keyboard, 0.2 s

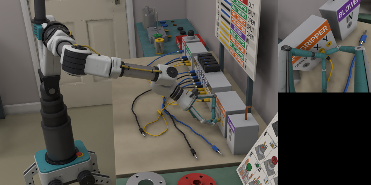R 279 838 1356, 79 58 -19, -60 70 -37, 5, tips 0 0 158, 10 5 168, -14 6 168. Base. Camera 877, -3 45 89, 100 6 0

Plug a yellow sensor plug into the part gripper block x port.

> d3 z10 thumb 0 0 1
